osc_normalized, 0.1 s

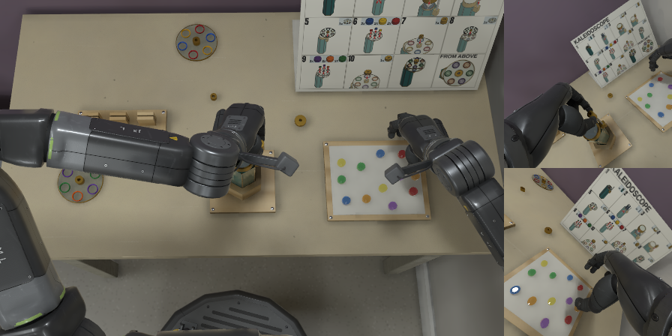R 553 -222 116, 0 -1 -100, 90 43 0, 62, tips 15 8 124, 24 85 125, 6 85 125, -10 40 66, -21 39 60. L 452 49 237, 5 -20 -98, -99 -10 -3, 2, tips 17 -34 124, 16 -57 126, 7 -45 62, -10 -43 56, -22 -42 51. Base. Camera 139 -16 1091, 30 7 -95, 25 -97 1

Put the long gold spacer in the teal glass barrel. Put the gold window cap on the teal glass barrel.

[0.000, 0.000, 0.000, 0.000, 0.000, 0.000, -0.30, 0.000, 0.000, 0.000, 0.000, 0.000, 0.000, 0.000, 0.000, 0.000, 0.000, 0.000, 0.000, 0.000, 0.000, 0.000, 0.007, -0.005, -0.011, 0.000, 0.000, 0.000, 1.00, 0.000, 0.000, 0.000, 0.000, 0.000, 0.000, 0.000, 0.000, 0.000, 0.000, 0.000, 0.000, 0.000, 0.000, 0.000, 0.000, 0.000, 0.000]
